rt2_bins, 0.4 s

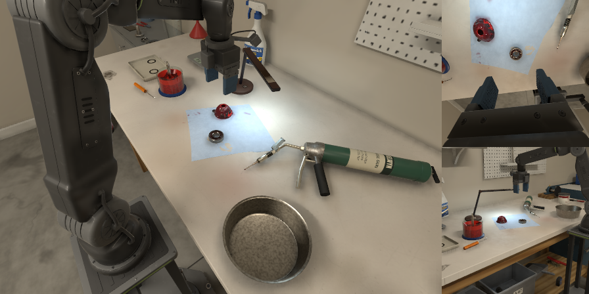R 398 158 204, 0 0 -100, 0 -100 0, 72. Camera 75 -297 530, 39 57 -72, 81 -59 -2

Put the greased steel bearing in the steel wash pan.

0 116 130 54 128 128 128 60
